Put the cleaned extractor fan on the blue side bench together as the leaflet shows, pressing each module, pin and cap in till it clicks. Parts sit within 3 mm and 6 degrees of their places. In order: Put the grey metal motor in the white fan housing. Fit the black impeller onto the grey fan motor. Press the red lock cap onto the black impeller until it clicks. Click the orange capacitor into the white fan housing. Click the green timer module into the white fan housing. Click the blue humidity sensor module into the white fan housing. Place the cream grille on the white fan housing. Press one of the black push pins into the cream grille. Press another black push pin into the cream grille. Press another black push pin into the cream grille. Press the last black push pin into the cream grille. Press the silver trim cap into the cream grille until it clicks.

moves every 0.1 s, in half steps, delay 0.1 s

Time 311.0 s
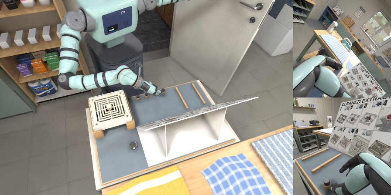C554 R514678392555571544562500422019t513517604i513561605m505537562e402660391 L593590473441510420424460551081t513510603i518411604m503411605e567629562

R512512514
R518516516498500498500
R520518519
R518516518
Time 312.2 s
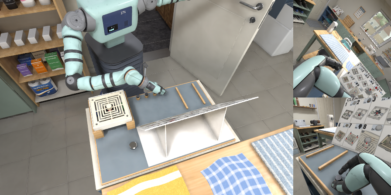C554 R521685397556571544563499422009t513524605i513556605m505537562e408666394 L593590473441510420424460551081t513510603i518411604m503411605e567629562

Rt500504500i500496500
Rt500505500i501495500
Rt500503499i500497499
Rt501506498i501494498m500500499
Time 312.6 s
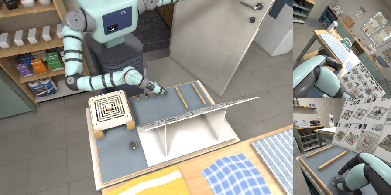C554 R521685397556571544563499422005t513527605i513553606m505537562e408666394 L593590473441510420424460551081t513510603i518411604m503411605e567629562

Rt501510496i501490496m500500497
R498494500t501511496
R498480500t501511496i502490497m500500497
R494464499500502500500m500500497
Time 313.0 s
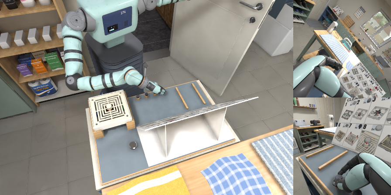C554 R521684397556571544563499422003t513528604i513551605m505537560e408666394 L593590473441510420424460551081t513510603i518411604m503411605e567629562

R485446490500504500500t501512497i502490497
R475434477500506500500i501489497m500500497
R461430459502508500500i501488496
R449434443502510500500t501511496m500500498
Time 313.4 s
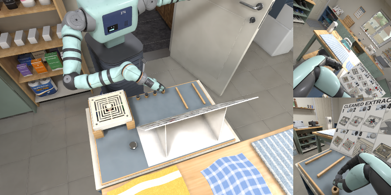C554 R518674394557571542560499420003t513529604i514552605m505537557e406660391 L593590473441510420424460551081t513510603i518411604m503411605e567629562

R440442434500512500500m500500498
R435450429500514500500
R433458427500514500500
R433464427500516500500m500501498
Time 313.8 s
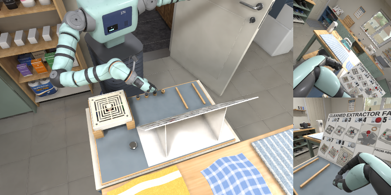C554 R506662380560570537552500415003t513529604i513552605m505537554e395651387 L593590473441510420424460551081t513510603i518411604m503411605e567629562

R431470424500516500500
R431474424500514500500
R431480424500514500500
R431490424500514500500
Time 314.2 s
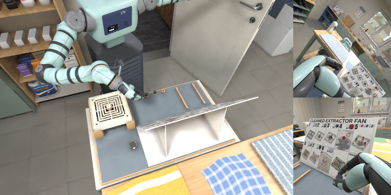C554 R490655361565570529541500409003t513529604i513552605m505538552e380642388 L593590473441510420424460551081t513510603i518411604m503411605e567629562

R435506429500512502500
R445522442500510502500
R466532465500506500500
R486530486
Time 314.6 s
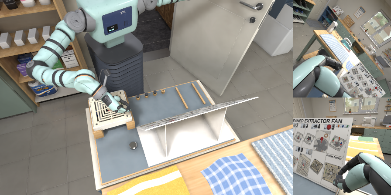C554 R478657348566571525534501406003t513529604i513552605m505538552e375641390 L593590473441510420424460551081t513510603i518411604m503411605e567629562

R494516497
hold
hold
hold
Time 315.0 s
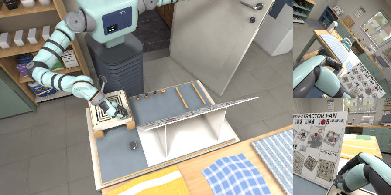C554 R476661346567571524533501406003t513529604i513552605m505538552e374643391 L593590473441510420424460551081t513510603i518411604m503411605e567629562

R501500504494502499500
R505504507490500497500
R503506506492500497500
R499508504
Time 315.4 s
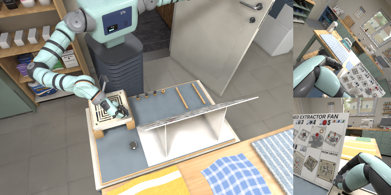C554 R477662346567571521533496406003t513529604i513552605m505538552e373644391 L593590473441510420424460551081t513510603i518411604m503411605e567629562

R498512502
R498512502
R498516502
R498520500
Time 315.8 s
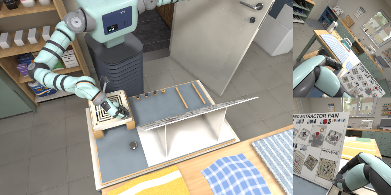C554 R477664347568571520533495406003t514529604i513551605m505538552e373646392 L593590473441510420424460551081t513510603i518411604m503411605e567629562

R498514498
R496514499
R496516499t497511497
R498516500
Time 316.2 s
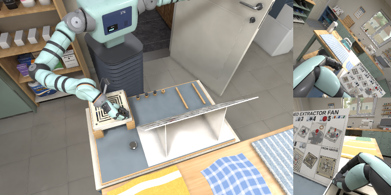C554 R477667347568571520533495406003t516529604i513551605m505538552e373647392 L593590473441510420424460551081t513510603i518411604m503411605e567629562

R498512500
R498510500
R498504500
R498496500
